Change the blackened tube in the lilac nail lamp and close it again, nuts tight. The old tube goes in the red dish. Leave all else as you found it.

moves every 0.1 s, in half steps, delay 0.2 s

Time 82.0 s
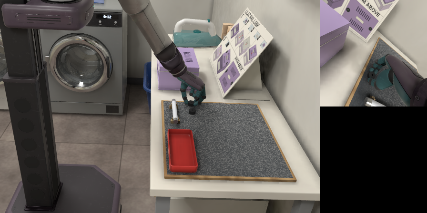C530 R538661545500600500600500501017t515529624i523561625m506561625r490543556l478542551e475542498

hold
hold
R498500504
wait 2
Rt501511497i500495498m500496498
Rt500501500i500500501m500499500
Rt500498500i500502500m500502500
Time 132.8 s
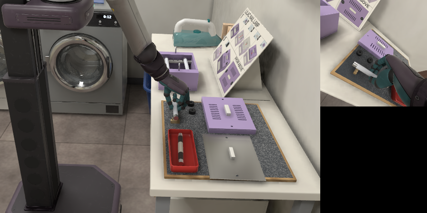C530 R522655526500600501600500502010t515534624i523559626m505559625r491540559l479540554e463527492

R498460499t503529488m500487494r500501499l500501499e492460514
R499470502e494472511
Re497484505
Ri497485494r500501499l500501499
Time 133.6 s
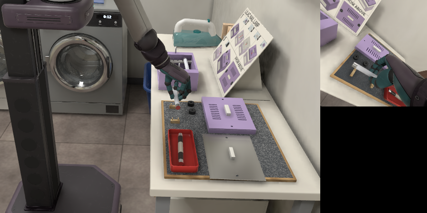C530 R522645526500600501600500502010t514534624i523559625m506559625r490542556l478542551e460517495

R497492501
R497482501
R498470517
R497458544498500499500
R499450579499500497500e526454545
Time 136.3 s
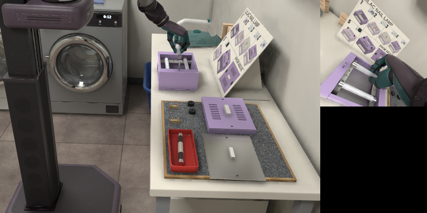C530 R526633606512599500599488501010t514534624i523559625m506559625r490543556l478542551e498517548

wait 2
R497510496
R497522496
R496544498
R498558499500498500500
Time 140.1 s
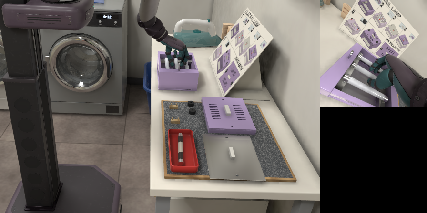C530 R526648606512599500599488502025t515526625i524566626m506566625r490541558l478541552e502531549

R496478498r500500502l501499504
R496456498l501499504e489462492
R496430498r500500502e480438487
R500406491r500500502e467414480
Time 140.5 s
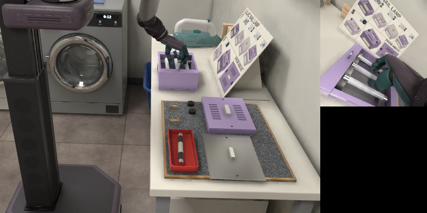C530 R525647606512599500599488502024t515527624i524566625m506566625r490541562l479540557e502530549

R503392477e453396468
R514404444499500502500r500500502e442398447
R525436398e436418420
R536468360500502504500e433442401
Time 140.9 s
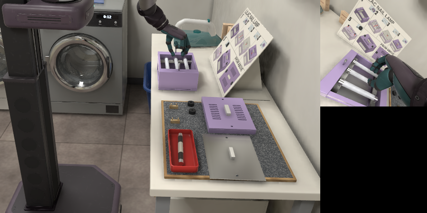C530 R526634605512599501599488502024t515527624i524567625m506566625r491541565l479539559e498517546

R540488336e431462391
R544498328502500505500e430474393
R546506325500500504500e433486401
R547512326500500504500e438498408
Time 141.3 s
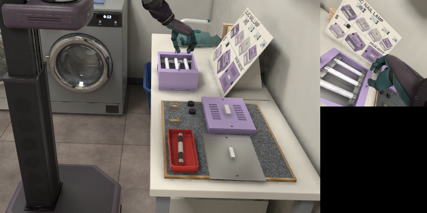C530 R531626586511599500599489501024t515527624i524567625m506566625r491540566l479539559e487506532

R547522328500500504500e447512417
R547528330e455524424
R546530332500500504500e461534429
R548532333
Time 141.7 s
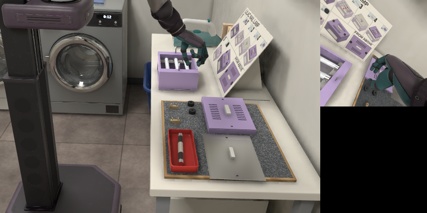C530 R539628558508600500600492501024t515527624i524567625m506566625r491540566l479539559e477505517

R548534333500502504500
R548536333
R547534335498502504500
R546534337498502504500
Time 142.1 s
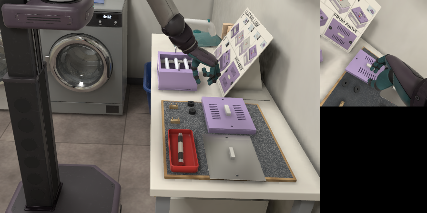C530 R547634530505600501600495501024t515527624i524567625m506566625r491540566l479539559e471511506

R548534338
R546534337500500504500
R544536333
R538536344498500504500
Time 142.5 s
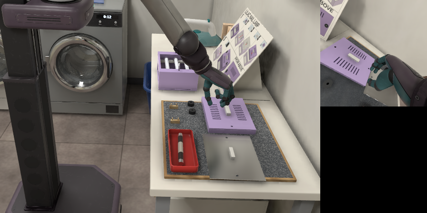C530 R555640503503600500600497500024t515527624i524567625m506566625r491540566l479539559e470520500

R532538363
R526538400499502502500
R517538443
R509532475
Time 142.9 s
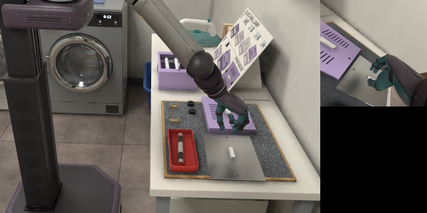C530 R561646477500600500600500501024t515527624i524567625m506566625r491540566l479539559e471536496

R502520492498500499500
hold
hold
hold
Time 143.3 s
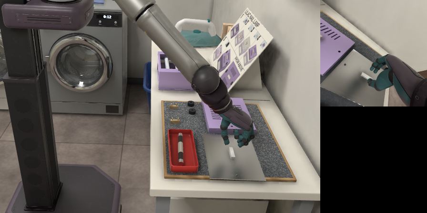C530 R564652470500600501600500500024t515527624i524567625m506566625r491540566l479539559e473546496

R498498504
R498500504t500498500i500502500m500503500
R498508504
R499520502t500498500
R499532502
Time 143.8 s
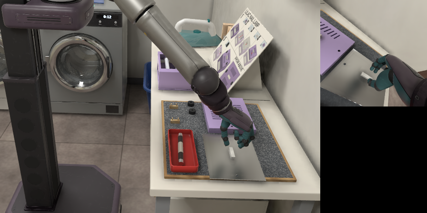C530 R564652470500600500600500500026t515526624i524567625m506567625r491540566l479539559e473546496

R499540502
R499538502
R499530502
R496518503
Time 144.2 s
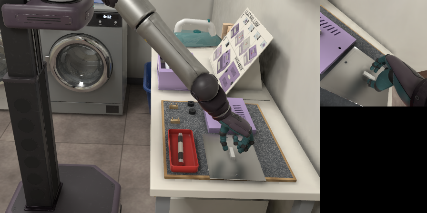C530 R564658470500600500600500500029t515525624i524568625m506569625r491540566l479539559e474550496

hold
hold
hold
hold
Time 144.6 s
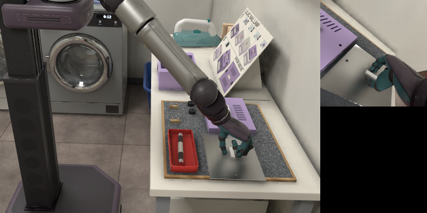C530 R564661470500600500600500500029t515525624i524568625m506569625r491540566l479539559e474554497

R499498502
Rt500505500i500497500m500496500
hold
Rt500505500i500497500m500496500
Rt500504500i500497500m500496500
Rt500504500i500497500m500496500
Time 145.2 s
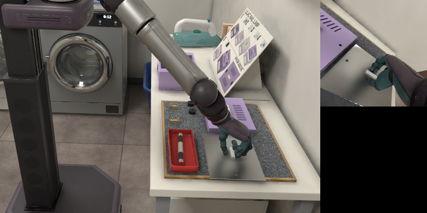C530 R564661470500600500600500500022t515529624i524566625m506565625r491540566l479539559e474554497

Rt500504500i500496500m500496500
Rt500504500i500496500m500496500
Rt500504500i500496500m500496500
Rt500504500i500496500m500496500
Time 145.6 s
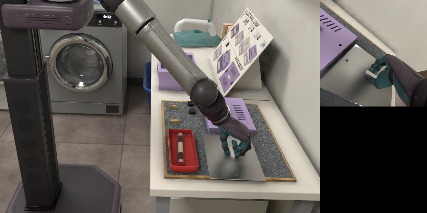C530 R564661470500600500600500500013t515533624i524562625m506561625r491540566l479539559e474554497

Rt500499500i500496500m500501500
Rt501510497i499497499m500496498
Rt503528488i498489495m499487493r499500497l500500498
Rt506541477i497482491m499480489
Rt506542475i497480490m499479488r500500497l501500497
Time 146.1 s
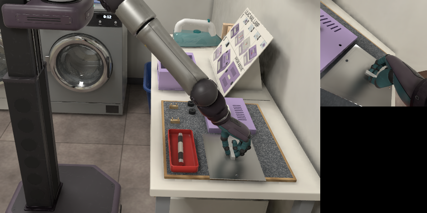C530 R564661470500600500600500500008t515535624i523559625m506559625r491540566l479539559e474554497

Rt507542474i496479490m499478488r500500497
R497496501i493480491l501501497
R497494501t505539478i493482492m499481490r500500497
Rt505536480i501482492r500500497l500500498
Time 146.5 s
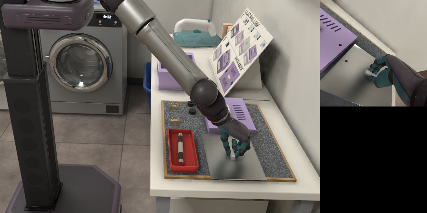C530 R564661470500600500600500500005t515538624i522558624m507558625r490540562l479539556e474555497

Rt504535481m499483491l500500498
Rt502534483i499483493m501484492r500501497l500500498
Rt502532483m501485492l500501498
Rt501532484
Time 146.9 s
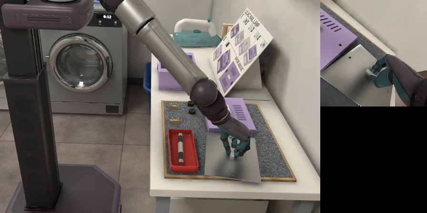C530 R564661470500600500600500500005t517538624i520559625m505557625r490540559l479540553e474554497

Rt500530486i499485494m499486493r499501499l500501499
Rt499528487i499486495m498487493l500501499
Rt499527487i498487495r500501499
R498494504t498526489i498489496m498488494r500501499
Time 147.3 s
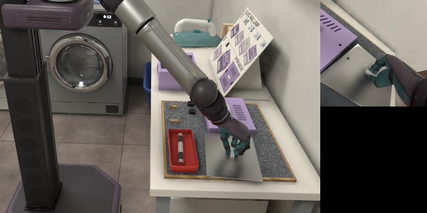C530 R564661470500600500600500500006t517537624i523558625m508557625r490541557l478541552e474554497

R497494505t499525489m500488494
Rr500501499
hold
hold
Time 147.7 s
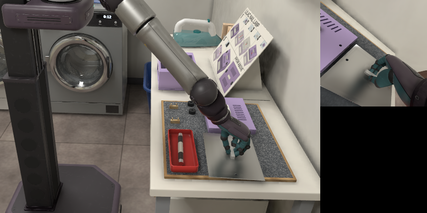C530 R564661470500600500600500500006t516537624i523558625m507558625r490542556l478542551e474554497

Rt500526488m498487493l502497503
hold
hold
hold
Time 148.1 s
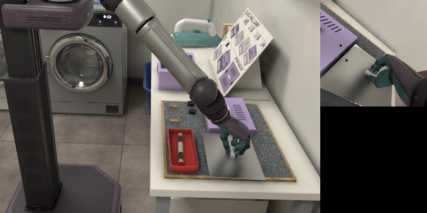C530 R564661470500600500600500500006t516537624i523558625m506558625r490543556l479540552e474554496

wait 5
R499496502
R499492502
R499488502
R498482504
R496474503
R497462501
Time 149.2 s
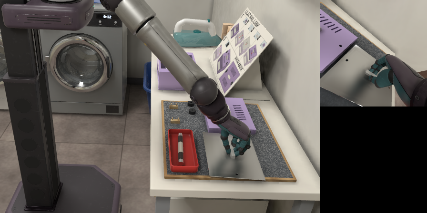C530 R564660470500600500600500500006t515537624i523558625m505558625r490543556l480539554e474553497

R497452501
R499446502
R499452502
R499462502
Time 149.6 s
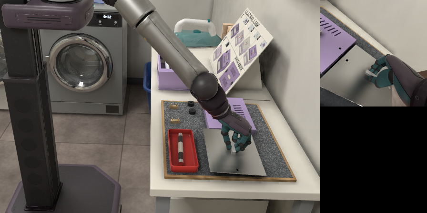C530 R564655470500600500600500500006t515537624i523558625m505558625r490543556l480539554e473548496

R497476501
hold
hold
hold
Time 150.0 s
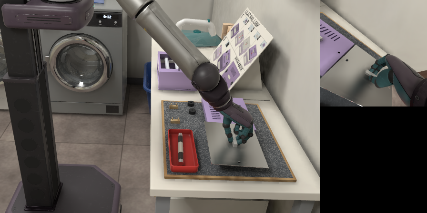C530 R564649470500600500600500500006t515537624i523558625m505558625r490543556l480539554e473543496

R499488502
R497478505
R490466522
R481458544
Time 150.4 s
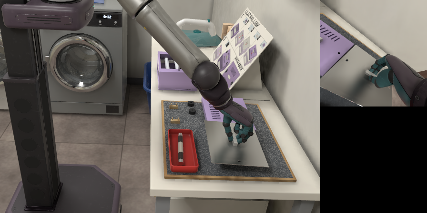C530 R564648470500600500600500500006t515537624i523558625m505558625r490543556l480539554e473542496

R469458574
R462460602
R454464625
R449464638501498498500
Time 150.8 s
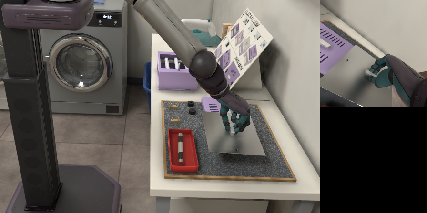C530 R561642478500600500600500500006t515537624i523558625m505558625r490543556l480539554e471534496

R443464644
R442462643
R442464643500498500500
R442466643
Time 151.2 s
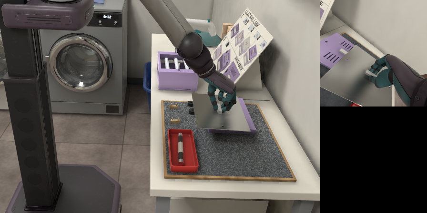C530 R553637500501600500600499501006t515537624i523558625m505558625r490543556l480539554e469520499

R443468644500498500500e506444544
R446468644e510450546
R450470645502498501500e516456554
R454474646500496500500e527460564
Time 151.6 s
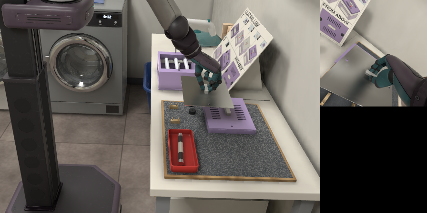C530 R545632523502600500600498502006t515537624i523558625m505558625r490543556l480539554e469508506

R459482648
R466490649
R467496650
R471496652500498500500
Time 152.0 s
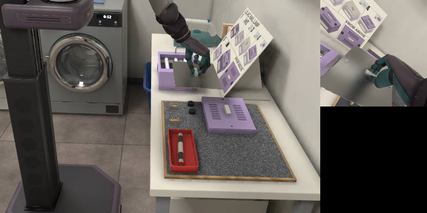C530 R538628547502600500600498503006t515537624i523558625m505558625r490543556l480539554e472501515

R472496650e551500586
R475496650501498498500e549506587
R475496645e546510588
R476496639
